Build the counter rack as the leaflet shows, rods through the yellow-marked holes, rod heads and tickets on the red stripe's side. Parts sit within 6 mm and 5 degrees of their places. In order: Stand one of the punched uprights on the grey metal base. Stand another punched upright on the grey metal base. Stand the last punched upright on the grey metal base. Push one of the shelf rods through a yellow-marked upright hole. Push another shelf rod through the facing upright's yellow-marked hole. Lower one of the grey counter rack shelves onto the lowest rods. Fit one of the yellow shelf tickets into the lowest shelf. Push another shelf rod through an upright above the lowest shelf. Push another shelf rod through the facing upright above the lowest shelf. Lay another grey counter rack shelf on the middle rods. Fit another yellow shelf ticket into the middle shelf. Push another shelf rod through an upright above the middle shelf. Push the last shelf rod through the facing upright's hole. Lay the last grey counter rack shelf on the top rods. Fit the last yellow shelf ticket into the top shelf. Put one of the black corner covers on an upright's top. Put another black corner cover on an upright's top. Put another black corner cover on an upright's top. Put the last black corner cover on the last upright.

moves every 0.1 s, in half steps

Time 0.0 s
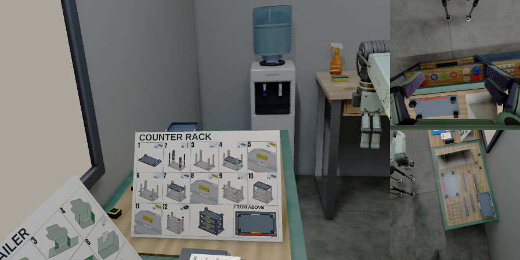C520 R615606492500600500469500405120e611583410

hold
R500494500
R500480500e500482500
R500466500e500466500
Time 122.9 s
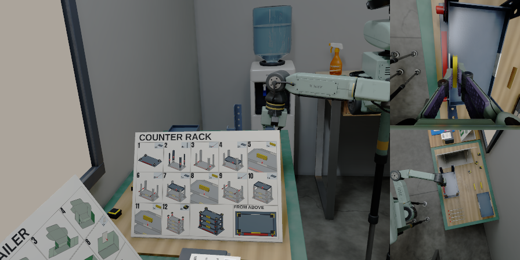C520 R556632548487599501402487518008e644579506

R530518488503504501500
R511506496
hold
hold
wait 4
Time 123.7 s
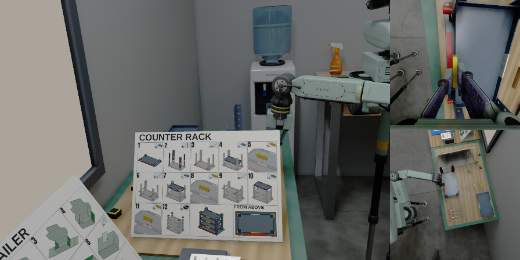C520 R560634546487599502403486519008e648581504

R501502502
hold
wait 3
R501502502
R501506502
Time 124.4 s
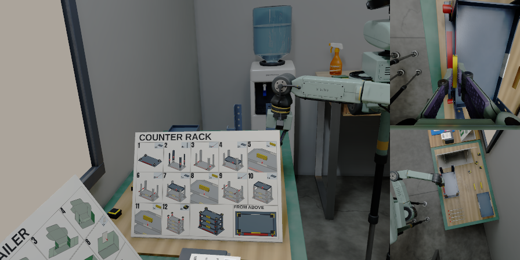C520 R560635547487599502403486519008e648581504

R499508503
R498506501
R496504501
R494500500500500496500
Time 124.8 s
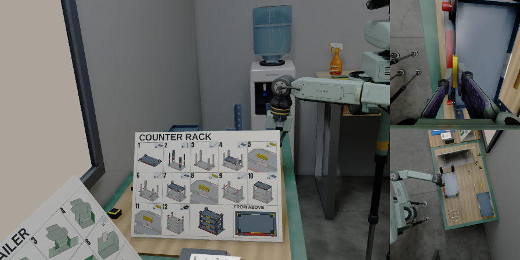C520 R559636547487599503403486519008e648581504

R492498501497500488500
R490500502496500484500
R493504503496500484500
R492506501497500488500
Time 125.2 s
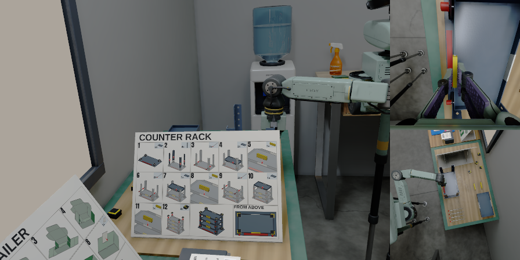C520 R558636547497600500402497519008e640579506

R496508500500500494500
R500510500
R498498501
hold
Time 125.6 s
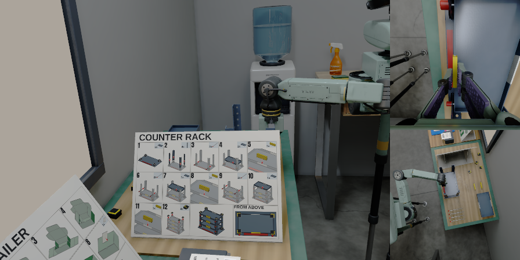C520 R557637547500600500402500519008e638579507

hold
hold
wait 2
R498502501
R500506500
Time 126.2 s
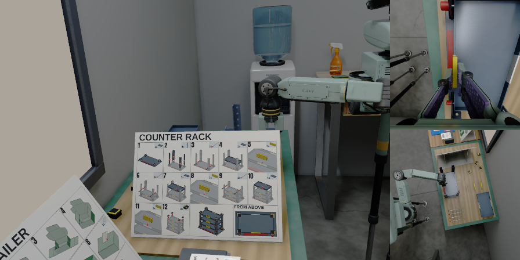C520 R557637547500600500402500519008e638578507

R504510499
R506512498
R504508500
hold
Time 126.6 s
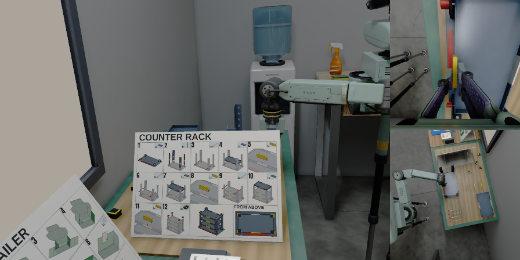C520 R558639547500600500402500519008e639579507

R500500500
hold
hold
hold
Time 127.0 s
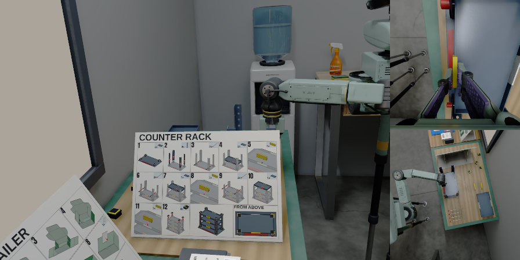C520 R558639547500600500402500519008e639579507

hold
hold
R500500500500500500514
R500500500500500500510
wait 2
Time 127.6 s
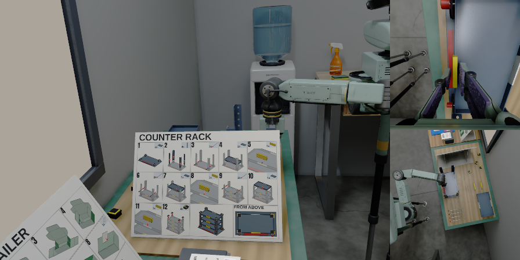C520 R558639547500600500402500519019e639579507

R499490503500502500500
R497464508498504501500
R492438518496508501506
R487418531493516503500
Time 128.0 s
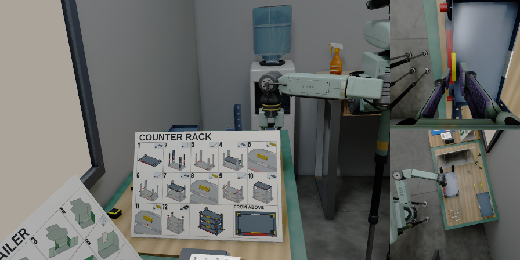C520 R557631549499600499403499522019e638575508

R480410547489522504500e460468525
R476404564487528505500e442480528
R472404569488532507500e431488532
R471402572486532508500e430482541
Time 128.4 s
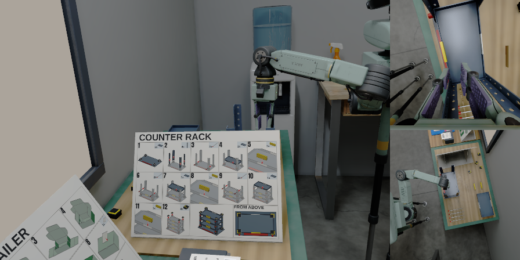C520 R552611562494599491409498542025e627570514

R473410573488532513500e447472541
R483430580493530526500e478472526
R493456589496528538500e498482512
R499484600499526546500e499498503
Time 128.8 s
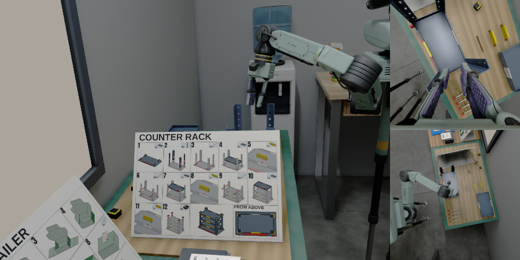C520 R548595579473595488422486561025e620564521

R497512605498524544500e469524504
R487534607491520532500e439518526
R480548611487518522500e411520553
R476554613483516517500e406510572
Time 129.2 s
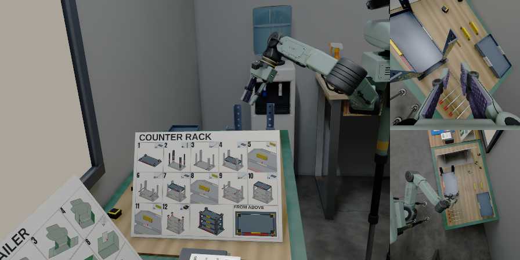C520 R546601603448585488439473574025e608568527

R475554609481516516500e409504586
R477548604480516515500e414512591
R482542594484514513500e429512587
R486530566490508508500
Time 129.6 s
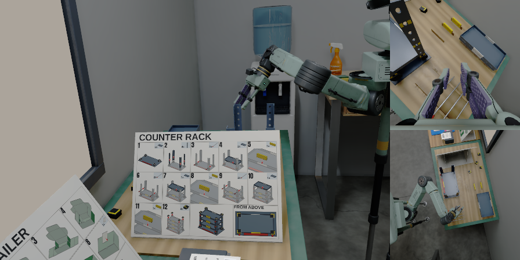C520 R541612625438576483450478584025e589569546

R491518538493506505500
R495508515
hold
hold
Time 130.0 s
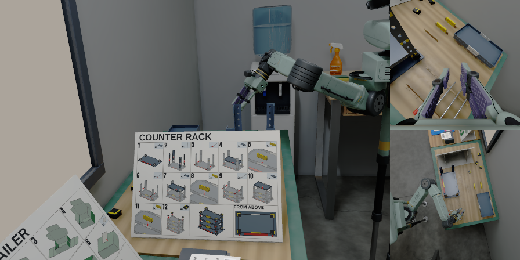C520 R539614631436574482453480586025e586569551

hold
B499501500
B495503500
B487508500
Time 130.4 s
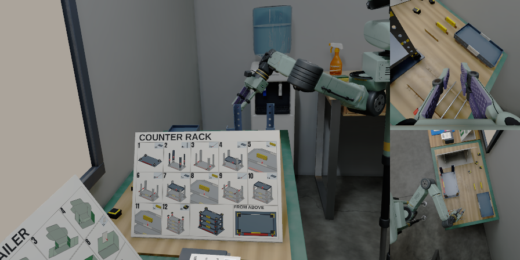C520 R540614630436575482453480586025e587569550

B479513500
R503498497 B472518500
B465522500
B460526500
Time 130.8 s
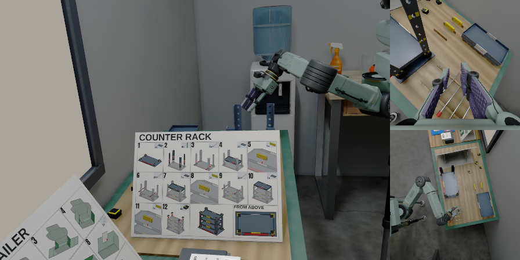C520 R550614620436575482453480586025e597569541

B455529500
B449532500
B446534500
B444536499
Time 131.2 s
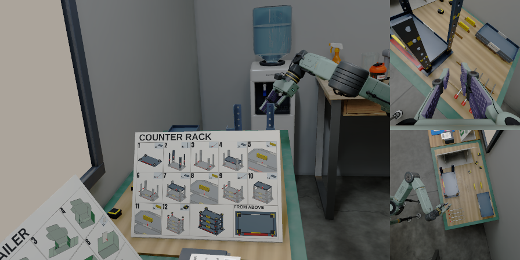C520 R569614603436574482453480586025e616569524

B442537499
B442536500
B443536500
B443537500
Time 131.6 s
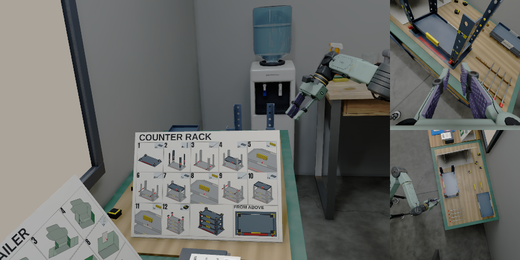C520 R591614583436575483453480586025e638569503

B445535500
B449532500
B453530500
B459526500
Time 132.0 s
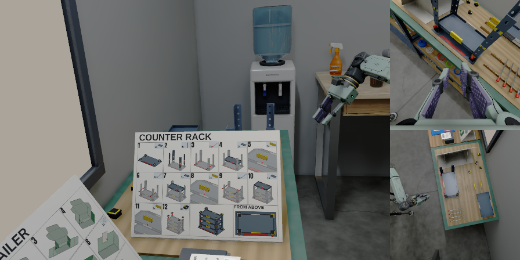C520 R611614564436574483453479586025e657569484

B464523500
B470519500
B477514500
B485510500
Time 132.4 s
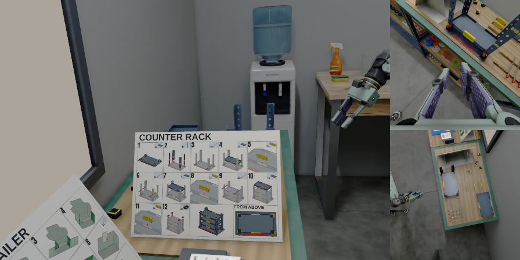C520 R621614553435574483453479586025e669569473

B492505500
hold
hold
hold
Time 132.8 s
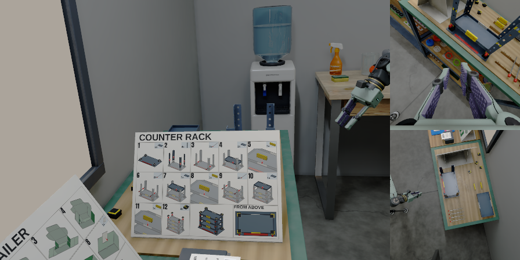C520 R624614551436575483453480586025e671569472

hold
hold
hold
R478514532496508506500
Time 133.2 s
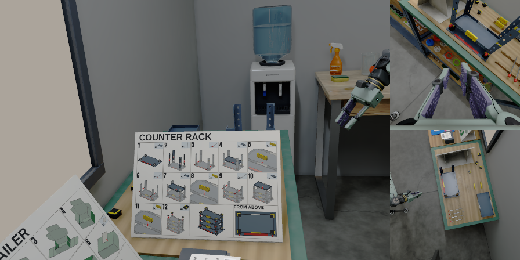C520 R624614551436575483453480586025e671569472

R456530567493518514500e467516552
R443540588490524519500e453544564
R441542590489524520500e454548568
R441542595489526522500
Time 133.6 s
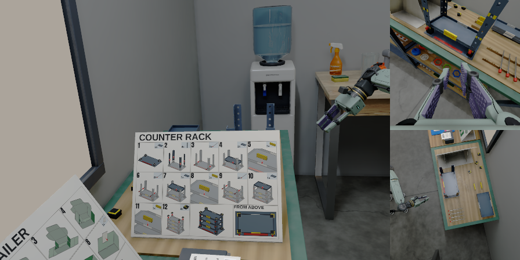C520 R611623570424564489471482594025e662576485

R442540597489526522500
R442540597490526519500
R440540597491526521500
R440540593489526522500
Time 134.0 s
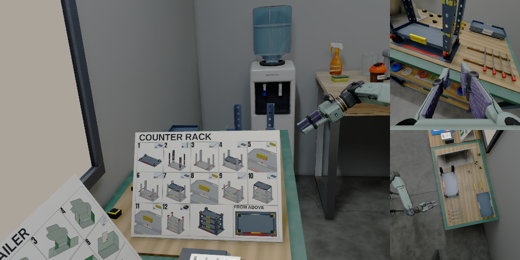C520 R599630588415553497488487598025e657582501

R441542595489528522500e490522566
R441542595489528522500e493522569
R445540589490526519500e495530562
R452536580491524516500
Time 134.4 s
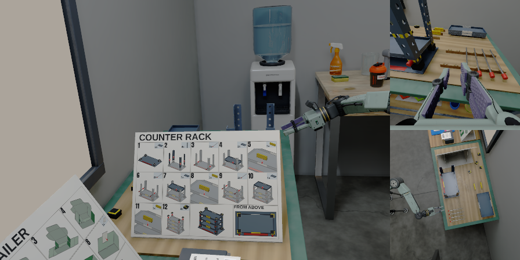C520 R587639608409541510508495600025e655588517

R462530567493520514500
R475520545496514510500
R486512523499508507500
R495502509
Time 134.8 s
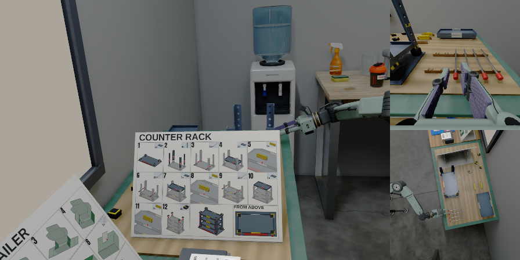C520 R580644618408534517518500598025e654593524

hold
R500500500
hold
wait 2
R493512503500500500503
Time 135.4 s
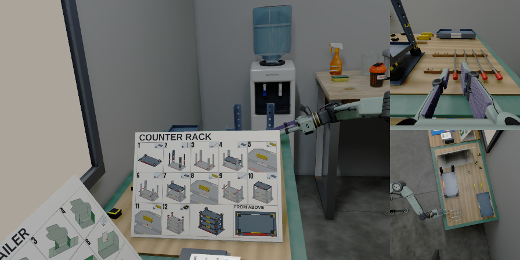C520 R580644618408534518519500598025e654593524

R486524503
R484528504500502500497
R486522503
R490518502
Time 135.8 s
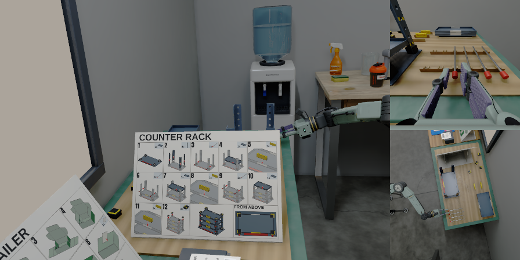C520 R577649619408534518519500598023e654597525

R492514501
R494508500
R498504501
R500502500
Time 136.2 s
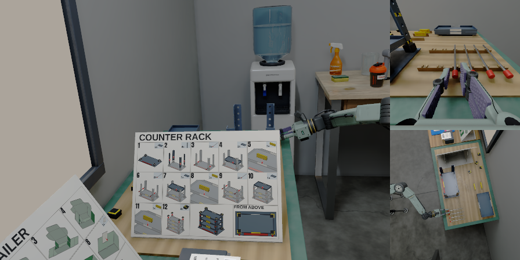C520 R576651619408534518519500598023e654599526

R500502500499500498477
hold
hold
hold
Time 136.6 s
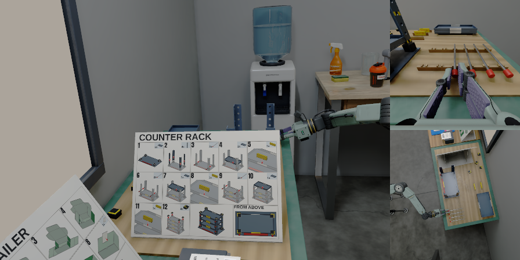C520 R576652619408535518520500598013e654599526

hold
hold
hold
hold
R507478495e501478493
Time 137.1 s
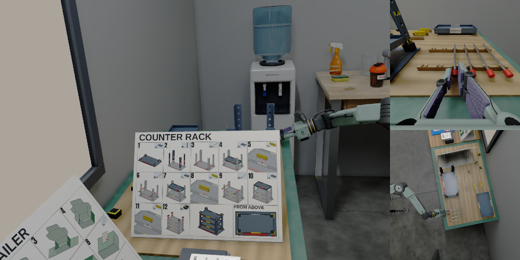C520 R576652619408535518520500598013e654599526

R514458488e501464482
R531448470502498499500e501456465
R549454455
R563460438
